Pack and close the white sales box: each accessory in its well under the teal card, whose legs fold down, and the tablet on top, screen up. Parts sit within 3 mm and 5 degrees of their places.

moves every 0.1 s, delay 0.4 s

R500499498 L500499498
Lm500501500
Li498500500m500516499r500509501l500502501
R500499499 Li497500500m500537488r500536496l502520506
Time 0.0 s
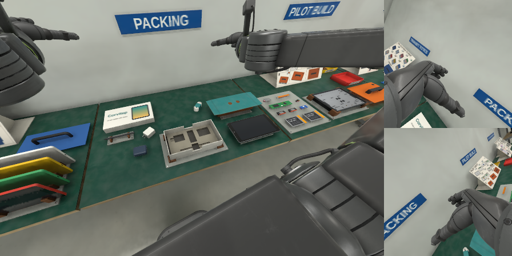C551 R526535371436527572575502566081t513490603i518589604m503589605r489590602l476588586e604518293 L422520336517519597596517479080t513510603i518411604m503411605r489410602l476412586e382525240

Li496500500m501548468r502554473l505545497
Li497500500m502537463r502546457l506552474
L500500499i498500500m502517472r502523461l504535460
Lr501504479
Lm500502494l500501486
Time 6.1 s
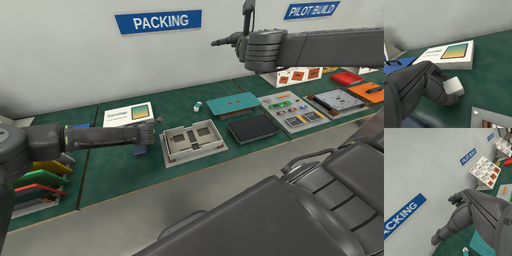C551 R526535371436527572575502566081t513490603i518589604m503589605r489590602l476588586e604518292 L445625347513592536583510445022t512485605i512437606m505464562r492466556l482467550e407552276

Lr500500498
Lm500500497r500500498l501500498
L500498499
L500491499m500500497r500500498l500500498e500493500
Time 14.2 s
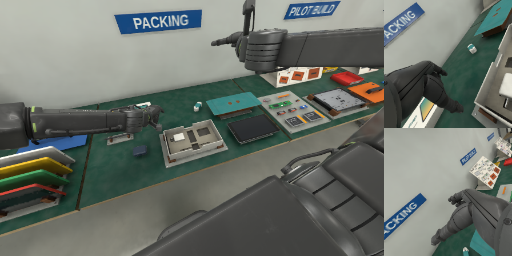C551 R526535371436527572575502566081t513490603i518589604m503589605r489590602l476588586e604518292 L462608352504596528475528407052t513505604i513416605m505463562r492466556l482467550e405537273

L476501480506518514500e483494482
L479502476506518514500e483494481
L482503473506518514500e482497480
L485504471506519515500
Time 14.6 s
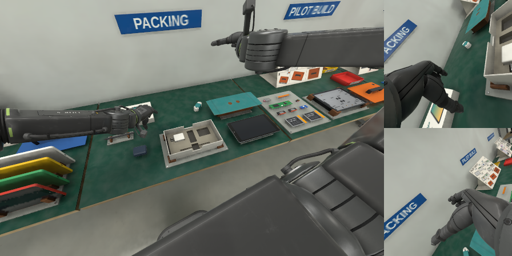C551 R526535371436527572575502566081t513490603i518589604m503589605r489590602l476588586e604518292 L452608350494594535452528417052t513505604i513416605m505463562r492466556l482467550e400534269

L487505469506519515500
L490506468506518515500
L492506468506518514500
L495507467506518514500
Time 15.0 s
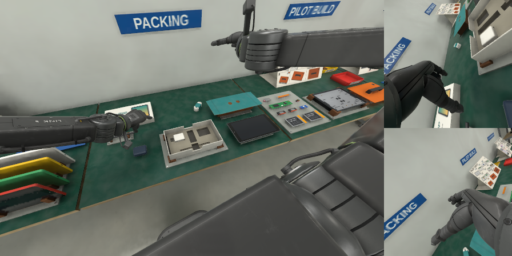C551 R526535371436527572575502566081t513490603i518589604m503589605r489590602l476588586e604518292 L445608343488589544432524431052t513505604i513416605m505463562r492466556l482467550e395532263

L497507467506518514500
L498509467505518515500
L500511465505517514500
L502515465504515512500
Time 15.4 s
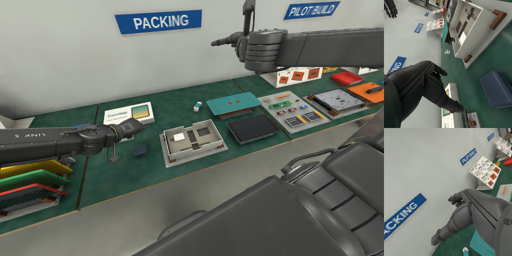C551 R526535371436527572575502566081t513490603i518589604m503589605r489590602l476588586e604518293 L441610334483583553416516448052t513505604i513416605m505463562r492466556l482467550e389532256

L502520472503511508500
L501523483
L500518492
hold
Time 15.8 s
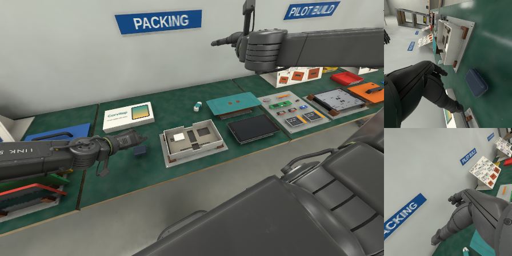C551 R526535371436527572575502566081t513490603i518589604m503589605r489590602l476588586e604518293 L441613324482576562406504467052t513505604i513416605m505463562r492466556l482467550e385532250

hold
hold
hold
L501508503
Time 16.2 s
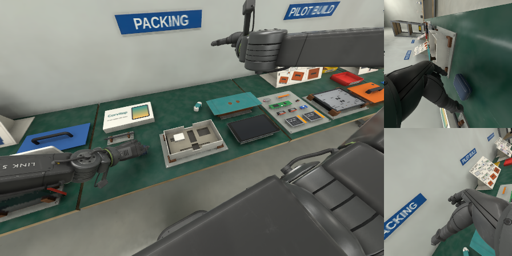C551 R526535371436527572575502566081t513490603i518589604m503589605r489590602l476588586e604518293 L441620318482574565404500474052t513505604i513416605m505463562r492466556l482467550e383537249

L502516507
L501521509
L500519508
L499513504
L500507501
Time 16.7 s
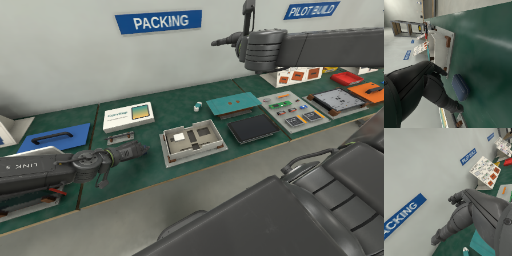C550 R526535371436527572575502566081t513490603i518589604m503589605r489590602l476588586e604518293 L441621319482574565404500474052t513505604i513416605m505463562r492466556l482467550e383538249

hold
L500500499t500496500i500501500
Lt500490500i500507500
Lt500487500i500510500
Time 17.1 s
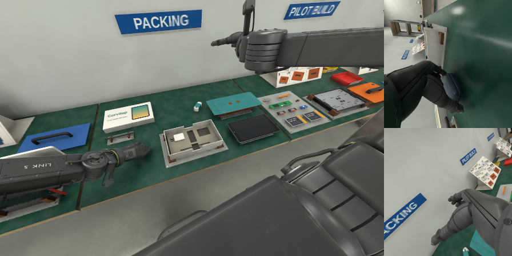C551 R526535371436527572575502566081t513490603i518589604m503589605r489590602l476588586e604518293 L442627321482574564404500474052t513505604i513416605m505463562r492466556l482467550e384544251

Lt500489500i500510499
Lt500495500i500509499
Li499500500
Lt500492500i500505501m500500499r500500499l500500499
